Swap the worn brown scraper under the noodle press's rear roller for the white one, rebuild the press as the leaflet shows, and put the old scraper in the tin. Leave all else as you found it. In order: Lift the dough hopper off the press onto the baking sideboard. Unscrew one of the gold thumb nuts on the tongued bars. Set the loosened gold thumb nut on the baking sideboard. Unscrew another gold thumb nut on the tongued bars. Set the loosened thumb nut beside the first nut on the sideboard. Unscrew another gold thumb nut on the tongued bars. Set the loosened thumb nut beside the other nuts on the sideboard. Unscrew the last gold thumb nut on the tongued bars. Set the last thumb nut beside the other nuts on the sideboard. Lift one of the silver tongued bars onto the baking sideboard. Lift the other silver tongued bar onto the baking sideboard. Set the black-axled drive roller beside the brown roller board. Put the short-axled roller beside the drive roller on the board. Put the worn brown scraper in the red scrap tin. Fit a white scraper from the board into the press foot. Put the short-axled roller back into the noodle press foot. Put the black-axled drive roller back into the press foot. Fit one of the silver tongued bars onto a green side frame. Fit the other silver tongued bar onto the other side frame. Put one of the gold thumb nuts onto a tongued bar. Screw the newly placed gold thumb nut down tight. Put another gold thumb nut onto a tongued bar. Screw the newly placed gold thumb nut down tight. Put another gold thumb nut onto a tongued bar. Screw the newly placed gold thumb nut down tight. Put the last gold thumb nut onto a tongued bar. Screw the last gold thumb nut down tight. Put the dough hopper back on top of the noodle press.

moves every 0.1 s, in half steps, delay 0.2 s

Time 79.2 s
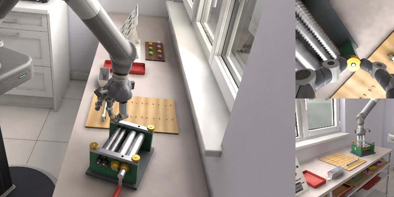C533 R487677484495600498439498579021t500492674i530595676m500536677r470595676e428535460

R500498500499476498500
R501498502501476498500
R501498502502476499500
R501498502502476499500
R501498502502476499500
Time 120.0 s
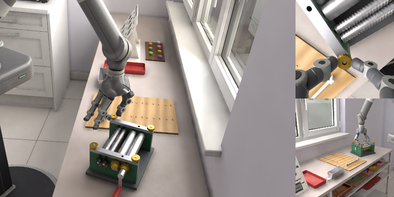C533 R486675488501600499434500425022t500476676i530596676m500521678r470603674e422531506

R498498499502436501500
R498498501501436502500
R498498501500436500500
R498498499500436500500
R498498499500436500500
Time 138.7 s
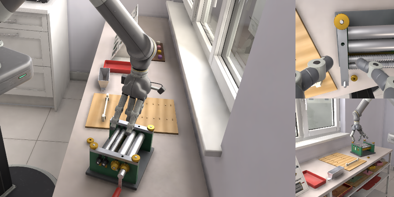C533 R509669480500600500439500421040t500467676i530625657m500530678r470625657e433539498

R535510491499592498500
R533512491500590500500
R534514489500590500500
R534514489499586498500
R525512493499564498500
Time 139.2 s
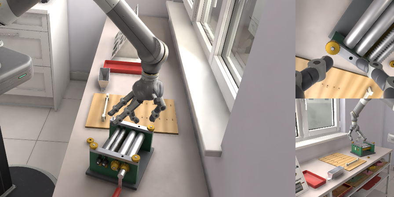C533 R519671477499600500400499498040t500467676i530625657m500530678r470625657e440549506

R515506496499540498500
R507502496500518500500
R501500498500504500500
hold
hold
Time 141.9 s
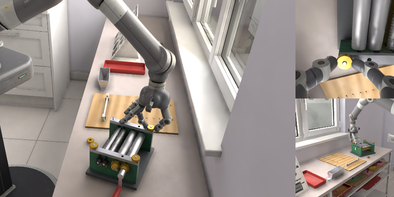C533 R523677476500600500405500532024t500475676i530607671m500522677r470612667e444557509

Rm500488496r500492505
R500500500498494501500t500511497m500485495r500492505
R500500500498462501500t500509497m500487496r500493504
R500502500500426500500m500488496r500496502
R499500498502412499500t500510497m500487496
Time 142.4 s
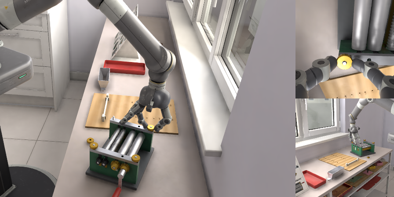C533 R523677476500600499402500520024t500475676i530608670m500522677r470600674e444556508

R499500498500410500500t500512496m500483494r500499500
R500500500500404500500t500513495m500480493r500499500
R499500498500398500500t500515494m500478491r500498500
R501500498502394499500t500517494m500475490r500497501
R501500498502396499500t500518493m500472488
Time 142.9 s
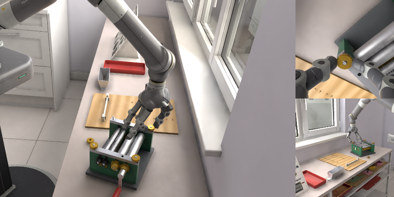C533 R523677476500600499424500435024t500475675i530608670m500522677r470597675e444552498

R502500499500396500500
R502500499500402500500
R502500499502440499500
hold
hold
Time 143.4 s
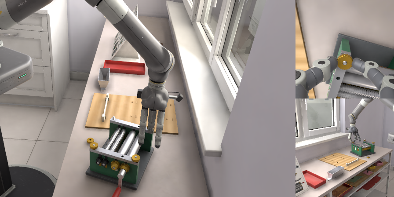C533 R522677477501600500503500400023t500476675i530608670m500522677r470595676e443549489

R502500501500502500500
R502500499500500500500
R502500499500486500500
R502498499500468500500
R502498501500440500500
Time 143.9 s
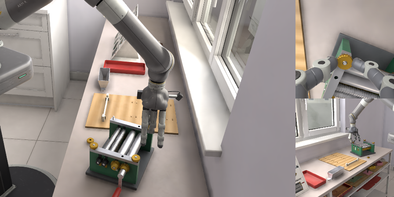C533 R522677477500600500508500400023t500476675i530608670m500522677r470595676e443549488

R502500501500414500500
R502500501502402499500
R502500501502400499500
R500500500501402502500
R498500499501408502500
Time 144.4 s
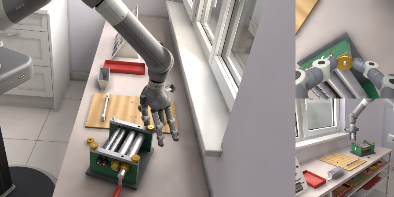C533 R523677477501600500576500435022t500476675i530608670m500521677r470595676e443548480

R498500499500444500500
R498500499500482500500
hold
hold
R498500499500460500500
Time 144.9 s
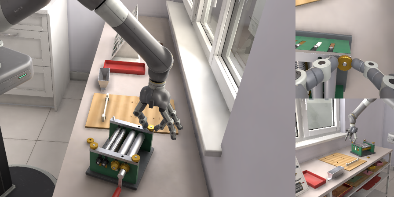C533 R522677477500600500597500475022t500476675i530608670m500522677r470595676e443548476

R498500499500418500500
R498500499501404502500
R499500498501404502500
R499500498500404500500
R499500498500404500500
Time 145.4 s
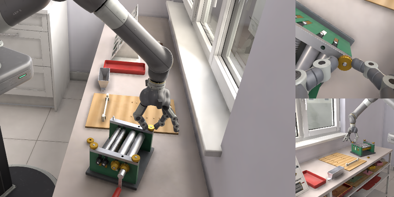C533 R522677477499600500591500542022t500476675i530608670m500521677r470595676e443549469

R499500498500404500500
R501500498500408500500
R501500498500428500500
R502500499500448500500
R502500499500440500500
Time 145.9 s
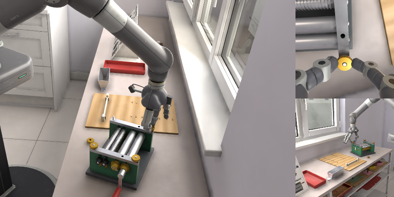C533 R521677476500600500528500596022t500476675i530608670m500522677r470595676e442551462

R502500499500422500500
R502500499500412500500
R502500501500410500500
R502500501500410500500
R502500501500412500500
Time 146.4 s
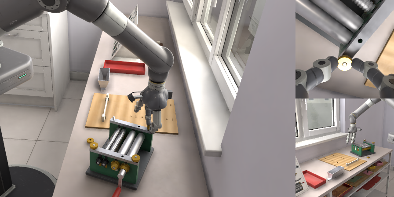C533 R522677475499600500456500590022t500476675i530608670m500521677r470595676e442553456

R502500501500412500500
R501500502500410500500
R501500502500410500500
R501500504500418500500e500514477
R501500504500450500500
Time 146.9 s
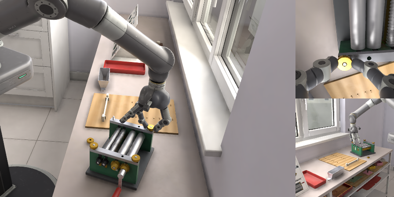C533 R522677475500600499403500524022t500476675i530608670m500521677r470595676e442556450

hold
R501500502500498500500
hold
hold
R499498504t500513496m500479492
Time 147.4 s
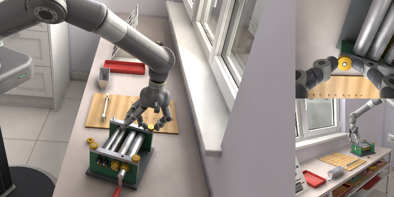C533 R523677475500600499400500502022t500476675i530608670m500522677r470595676e442557448

Rt500504499m500493498
Rt500499500m500501500
R499500504502508499500t500498500m500502500
R501500504502544499500t500497500m500503500
R500500500500582500500t500496500m500504500
R500498500500600500500m500503500
R500500500500602500500i500505497m500503500r500509496
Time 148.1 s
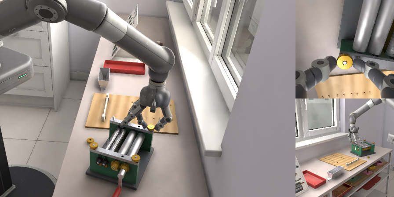C533 R523677476500600500410500543031t500472675i530608670m500526678r470595676e442556450

R499500498500602500500t500498500i500509493r500516491
R498500501500602500500i500511491r500519489
R500498500500600500500m500501500r500516489
R500498500500600500500t500499500r500514490
R499500498500602500500i500506495r500510492
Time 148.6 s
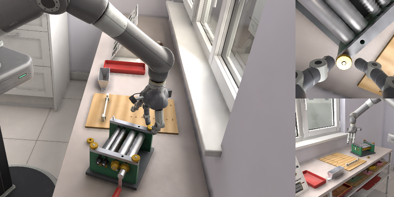C533 R522676476500600500477500597035t500470676i530614666m500528678r470613666e442552457

R498500499500604500500r500507494
R498500501500606500500i500505496
R500500500500606500500i500506495
R500500500501606502500i500505496
R500498500500606500500i500505496
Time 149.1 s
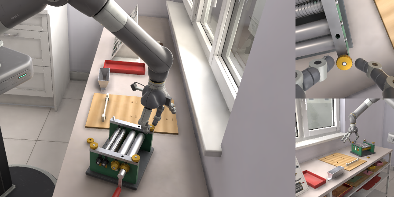C533 R522677476500600500578500563036t500469676i530617664m500529678r470624657e442550465

R500498500500606500500i500505496
R500500500500606500500i500505496e501498527
R500502500500606500500i500505496
R500500500500606500500
R498498501500604500500
